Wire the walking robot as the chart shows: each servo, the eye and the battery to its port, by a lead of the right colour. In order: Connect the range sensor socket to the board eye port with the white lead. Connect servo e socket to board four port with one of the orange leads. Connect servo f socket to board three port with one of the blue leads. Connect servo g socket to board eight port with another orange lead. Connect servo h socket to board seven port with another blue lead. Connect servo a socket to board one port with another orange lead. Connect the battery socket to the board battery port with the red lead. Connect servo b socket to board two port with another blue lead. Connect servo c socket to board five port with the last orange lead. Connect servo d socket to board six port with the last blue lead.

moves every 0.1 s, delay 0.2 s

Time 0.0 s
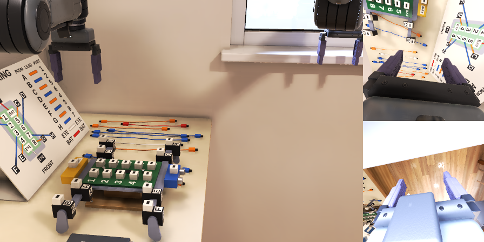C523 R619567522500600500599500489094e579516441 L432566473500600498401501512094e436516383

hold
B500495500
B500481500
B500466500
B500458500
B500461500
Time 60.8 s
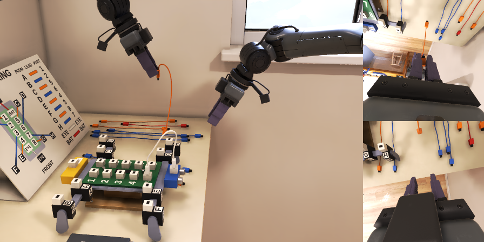C523 R520602491451587506512500599034e604529431 L480566496547588494512501599013e397499448

L507486499500500500500
L504493499e499494504
hold
hold
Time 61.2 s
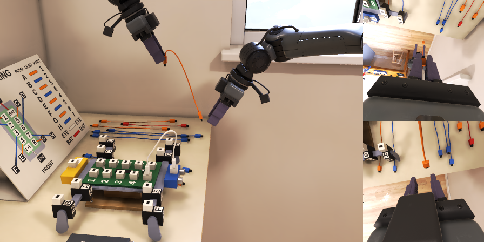C523 R520602491451587506512500599034e604529431 L485557496548588494513500599013e397494452

hold
hold
hold
hold
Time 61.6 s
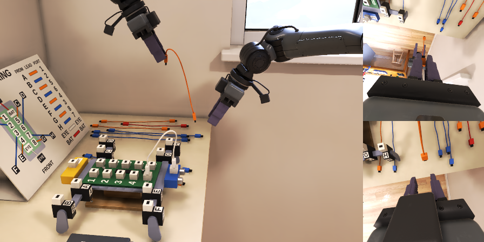C523 R520602491451587506512500599034e604529431 L485557496548588493513501599013e396493453

hold
hold
hold
hold
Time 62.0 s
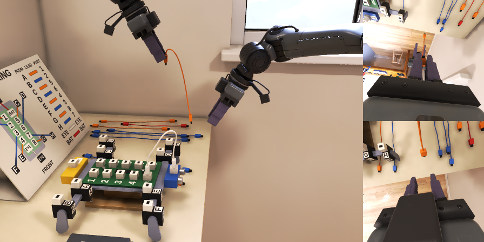C523 R520602491451587506512500599034e604529431 L485557496548588493513501599013e396493453

hold
hold
hold
hold
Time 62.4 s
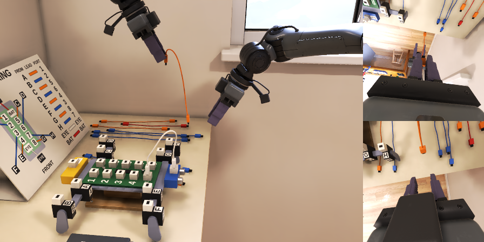C523 R520602491451587506512500599034e604529431 L485557496548588493513501599013e396493453

hold
hold
hold
hold
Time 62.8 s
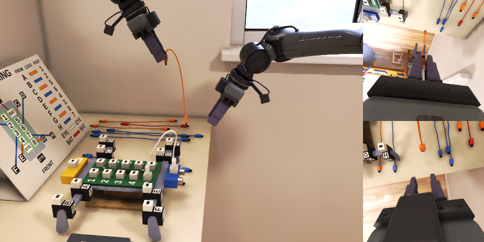C523 R520602491451587506512500599034e604529431 L485557496548588493513501599013e396493453

hold
hold
hold
hold
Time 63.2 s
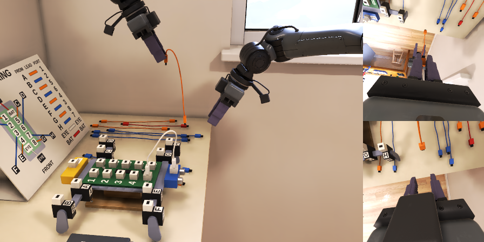C523 R520602491451587506512500599034e604529431 L485557496548588493513501599013e396493453

hold
hold
hold
hold
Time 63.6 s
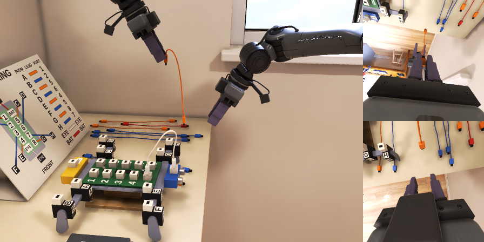C523 R520602491451587506512500599034e604529431 L485557496548588493513501599013e396493453

hold
hold
hold
hold
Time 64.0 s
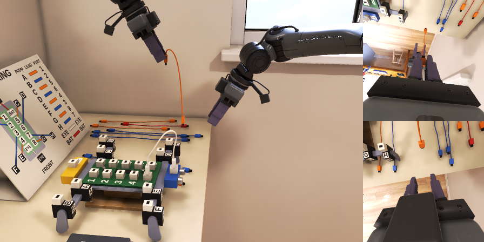C523 R520602491451587506512500599034e604529431 L485557496548588493513501599013e396493453

hold
hold
hold
hold
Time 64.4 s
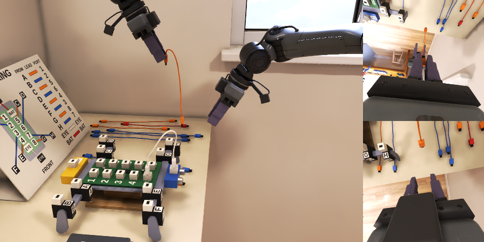C523 R520602491451587506512500599034e604529431 L485557496548588493513501599013e396493453

hold
hold
hold
hold
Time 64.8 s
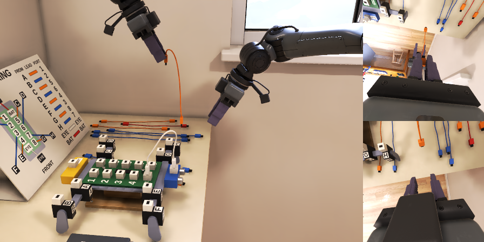C523 R520602491451587506512500599034e604529431 L485557496548588493513501599013e396493453

R499500500
R496501502
R492501504500501500503
R487502505
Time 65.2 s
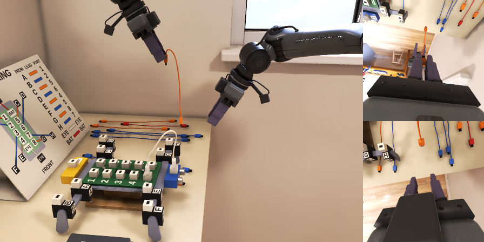C523 R519602491451587506512500599034e604529431 L485557496548588493513501599013e396493453

R484504506500501500497
R481504506500501500500
R480503506500502500496
R479503504500502500506
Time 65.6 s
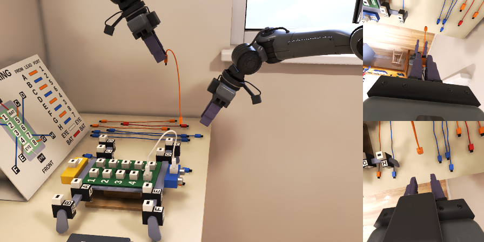C523 R513603493450587507513500599034e599529433 L485557496548588493513501599013e396493453

R480503503
R480502503
R481502502
R485501501
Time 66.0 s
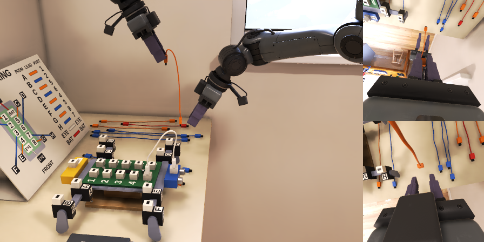C523 R504604495451587507515500599030e592529436 L485557496548588493513501599013e396493453

R490500501
R495500501
R499500500500500500503
hold
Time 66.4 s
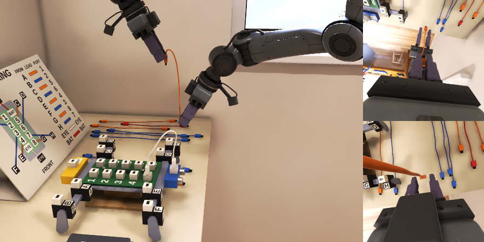C523 R498605496451587508515500599030e586529438 L485557496548588493513501599013e396493453

R500500500
hold
R500500500500500500503
R500500500500500500495
hold
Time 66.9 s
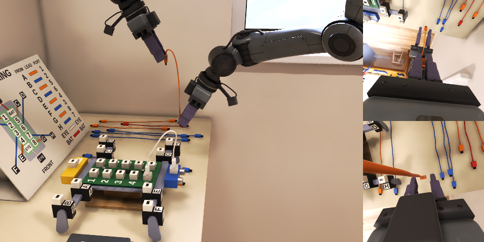C523 R498605496451587507515500599033e586529438 L485557496548588493513501599013e396493453

hold
R500500500500500500467
hold
hold
hold
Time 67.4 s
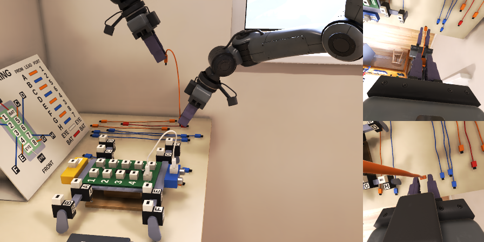C523 R498605496451587507515500599014e586529438 L485557496548588493513501599013e396493453

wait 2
R501496498 L500502501
R501491496 L499504501
R502485493500500499500 L498509500
R502481490500499499500 L497512501
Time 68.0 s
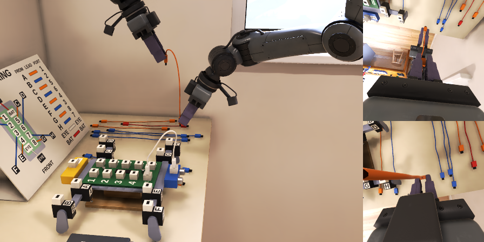C523 R498604495451587507515500599013e587529438 L485557496548588493513501599013e396493453

R502478489 L497514501
R502476489499499499500 L497514500
R503476488499498499500 L497514500500499499500
R502476488 L498514501
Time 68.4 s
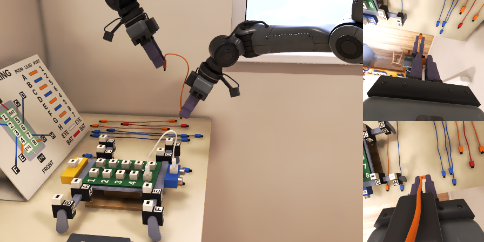C523 R499596492451587508515500599013e590530436 L484562497548588493513501599013e397494452

R502476487500499500500 L497514501
R502476488500499499500 L497513501
R502477489 L496513501
R501478490500498500500e504496508 L496512501
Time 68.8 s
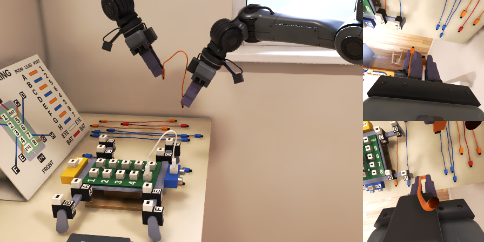C523 R500585486452587506513500599013e592530434 L483568497549587494512501599013e397496450

R501484492e506494510 L498510500
R501490495 L499506500
R500496498499500500500e502496505 L499503500
hold
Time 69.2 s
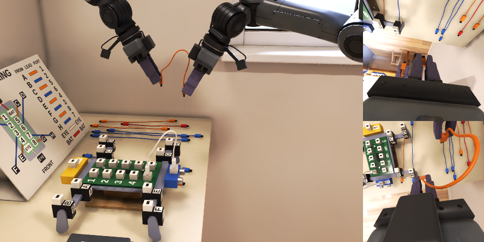C523 R501576482452588506511499599013e594529437 L481573497549587494512500599013e397498450

R500500500
hold
hold
B494501500
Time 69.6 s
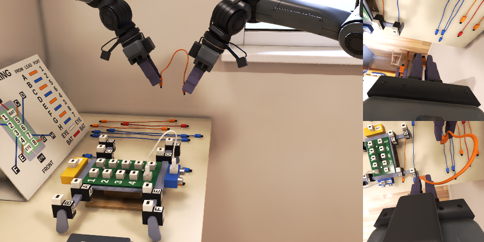C523 R501575481453588505511500599013e595528438 L481574497549587494512500599013e397498450

B483501500
B470502500
B459503500
B450505500
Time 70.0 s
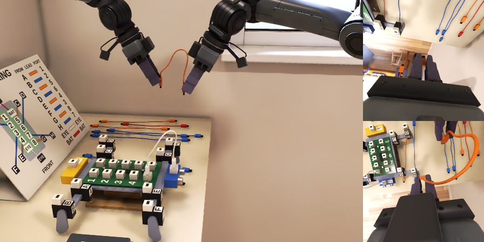C523 R501575479452588505511500599013e594528435 L481574495549587494512500599013e397498447

B443505499
B439505499
B437505500
B437506500
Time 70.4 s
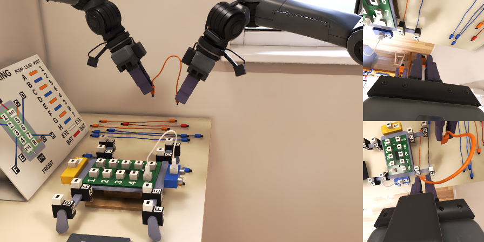C523 R496575458452588505511500599013e590528414 L476574474549587494512501599013e392498426

B440505500
B446505500
B453504499
B463503499
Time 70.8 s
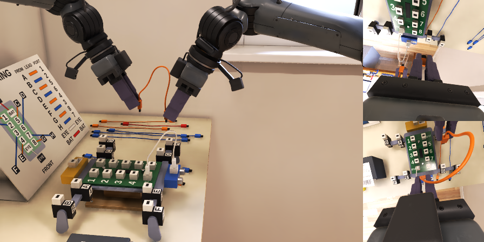C523 R490575430452588505511500599013e584528387 L470574446549587494512501599013e387498399

B474502500
B485501500
hold
hold
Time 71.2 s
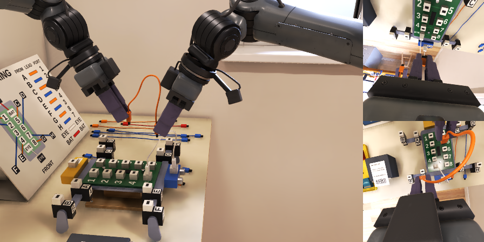C523 R487575413453588505511500599013e581528370 L467574429549587494512501599013e383498382

hold
hold
hold
hold
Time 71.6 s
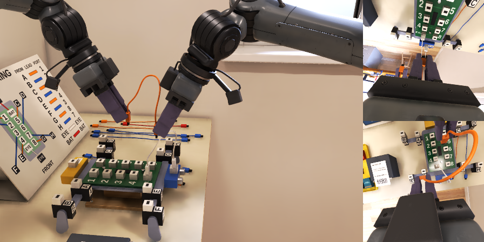C523 R487575413453588505511500599013e581528369 L467574429549587494512500599013e383498381

hold
R498503500 L500503500
R496508499e502498502 L501508499
R494513499 L502514498
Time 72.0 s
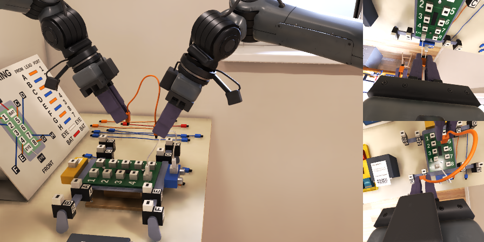C523 R487575412452588505511500599013e581528369 L467574428549587494512500599013e383498381

R493517499 L504519498
R493519499 L503521497
R493520499 L503522497
R494520500501500501500 L503522498
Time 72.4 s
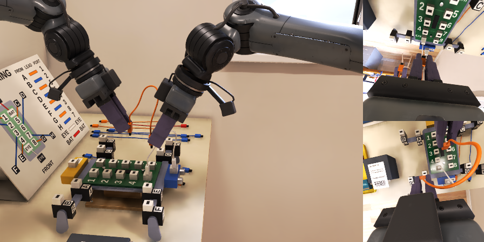C523 R484582412453588505511500599013e580528368 L468581428549587493512501599013e385500381

R495520500 L502521499
R497521500 L501521499
R498521500 L500522499
R500521500 L500522499500499499500
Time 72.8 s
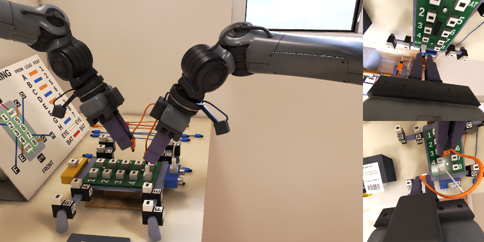C523 R481591412452588505511500599013e579530366 L469590427549587493512501599013e387505380

R501520500500499500500 L500520500
R500515500 L500515501501500500500
R500509500 L500509501
L500505500
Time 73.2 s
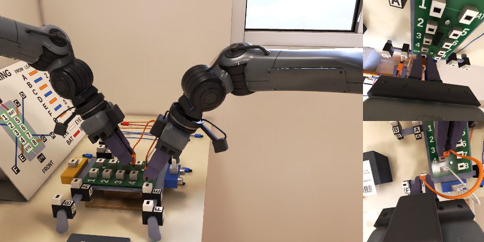C523 R481600412452587505510500599013e578530365 L469600426550587494512501599013e390508380

hold
hold
hold
R500501501 L498501500
R500503502500501500500 L497503500499500500500
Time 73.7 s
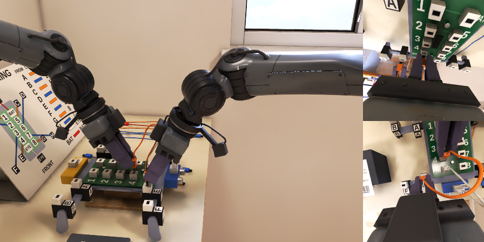C523 R481601412452587505510500599013e577531365 L469601427549587494512500599013e391509380

R499503501 L498503500
R500503500 L500502501
hold
R500500500
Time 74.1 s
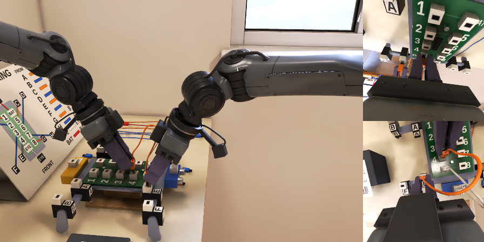C523 R481602412452587505511500599013e577531365 L468602427549587494512501599013e392509380

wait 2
R501500500 L500501500
R501500500499499501500 L500502500
R501501500 L500503499501500500500
R501502500500500500500 L500503500
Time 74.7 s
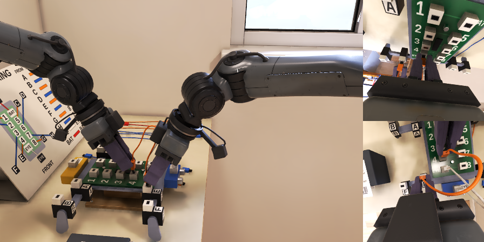C523 R481603412452587505511500599013e577531364 L468603427549587494512501599013e392510380

R500504499 L499503500
R501505499 L499504500
R501504500 L499505500
R501505499 L500506500
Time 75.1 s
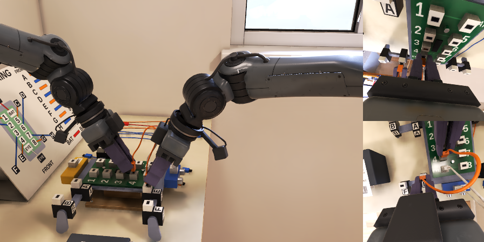C523 R481603412451587505510501599013e577531365 L469604427550587494512500599013e392510380

R500506499 L499506499
R500506499 L499506499
R500506499 L499506500
R500506499 L499506500
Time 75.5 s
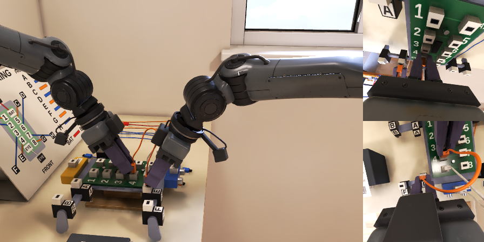C523 R481604412451587505510500599013e577531364 L469605427550586494512500599013e393510380

hold
hold
R500502499 L499504500
R500500499 L499502500
R500499500 L499500500
